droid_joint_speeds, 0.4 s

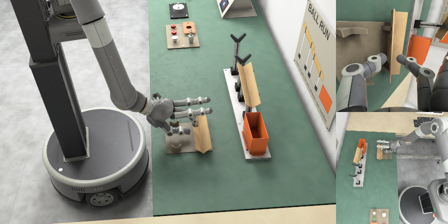R joints 79 58 8 96 -81 -48 47, 439 -564 61, 78 -11 -62, 61 -9 79, 22, tips 0 -24 176, 30 122 159, 0 21 178, -30 125 157. Torso joints 803. Camera 234 -1493 1068, 10 71 -70, 98 -18 -5

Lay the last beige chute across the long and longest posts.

[-0.05, 0.10, 0.01, -0.10, 0.03, 0.05, -0.03, 0.94, 0.000, 0.011, 0.000, 0.000, 0.000, 0.000, 0.000, -0.015, 0.000, 0.000, 0.000, 0.000, 0.000]
